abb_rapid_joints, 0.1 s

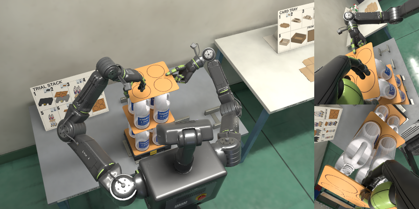R joints 61 36 -21 76 106 -102 127, 535 -173 578, 0 100 10, -2 10 -99, 0, tips 15 40 124, 23 52 125, 5 53 124, -10 43 56, -22 42 51. L joints 95 24 -44 93 99 -100 2, 417 42 674, -1 0 -100, -28 96 0, 52, tips 15 -13 124, 23 -80 125, 6 -80 125, -10 -40 66, -21 -40 59. Torso joints 472. Base. Camera -391 310 1684, 56 -26 -79, -38 -92 4
T_ROB_R: MoveAbsJ [61.2,36.3,-20.7,75.7,105.8,-102.1,127.4], vmax, fine, tool0;
T_ROB_R: g_MoveTo 0.0;
T_ROB_R: Set_thumb [15.1,39.6,123.8];
T_ROB_R: Set_index [22.9,52.3,124.8];
T_ROB_R: Set_middle [5.5,53.2,124.4];
T_ROB_R: Set_ring [-10.1,42.9,55.9];
T_ROB_R: Set_little [-22.0,42.3,50.9];
T_ROB_L: MoveAbsJ [95.5,23.6,-44.0,93.1,99.3,-100.3,2.3], vmax, fine, tool0;
T_ROB_L: g_MoveTo 52.2;
T_ROB_L: Set_thumb [15.0,-13.1,124.4];
T_ROB_L: Set_index [23.5,-80.5,125.3];
T_ROB_L: Set_middle [6.5,-80.1,125.4];
T_ROB_L: Set_ring [-10.0,-40.2,65.9];
T_ROB_L: Set_little [-21.0,-39.5,59.3];
Set_torso [471.5];
Set_base [0.0,0.0,0.0];

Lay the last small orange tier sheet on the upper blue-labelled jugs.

T_ROB_R: MoveAbsJ [60.7,36.2,-20.6,75.8,105.8,-101.8,127.2], vmax, fine, tool0;
T_ROB_R: Set_thumb [18.2,57.4,116.8];
T_ROB_R: Set_index [21.8,44.1,121.6];
T_ROB_R: Set_middle [5.3,47.9,122.1];
T_ROB_R: Set_ring [-10.2,43.1,55.8];
T_ROB_R: Set_little [-21.3,41.5,51.5];
T_ROB_L: g_MoveTo 52.3;
T_ROB_L: Set_thumb [15.2,-13.1,124.3];
T_ROB_L: Set_index [23.4,-80.4,125.3];
T_ROB_L: Set_middle [6.0,-81.0,125.4];
T_ROB_L: Set_ring [-10.1,-40.2,65.7];
T_ROB_L: Set_little [-20.8,-39.5,59.4];
Set_base [-0.1,0.0,0.0];
